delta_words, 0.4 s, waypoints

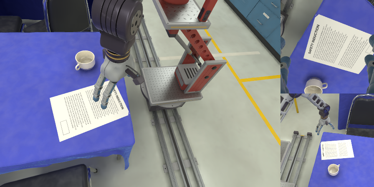R -18 424 281, 0 100 -1, -67 0 -74, 126, tips 18 -74 147, 18 74 147, -18 74 147, -18 -74 147. Base. Camera 1377, 11 84 53, 99 -14 0

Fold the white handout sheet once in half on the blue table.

R left 107 down 27 away 23 cw 21 B500500500
